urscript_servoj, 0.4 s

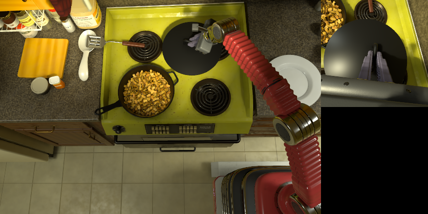R joints 61 38 60 14 55 -48, 460 -677 1062, 40 -31 -86, -35 -92 17, 12. Camera 518 -26 2237, 7 -29 -96, -100 0 -7
servoj([1.0618, 0.6550, 1.0444, 0.2433, 0.9607, -0.8307])
rq_move(232)

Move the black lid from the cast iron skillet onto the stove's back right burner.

servoj([1.1770, 0.7017, 1.0148, 0.2409, 0.9330, -0.8277])
rq_move(255)
